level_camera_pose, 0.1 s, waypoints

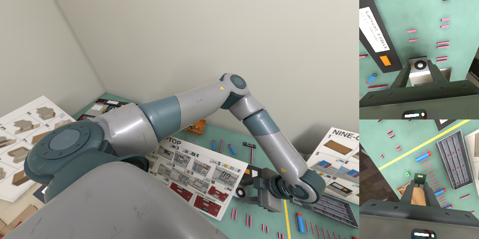R 538 565 -76, 0 100 0, 85 0 53, 32. L 277 618 111, -25 96 10, -38 0 -92, 59. Base. Head 40 49. Camera 658, 0 75 66, 100 0 0
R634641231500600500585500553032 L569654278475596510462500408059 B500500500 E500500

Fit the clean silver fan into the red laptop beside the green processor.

R634641231500600501584500554000 L571650279474596510461500408049 B500500499 E499500
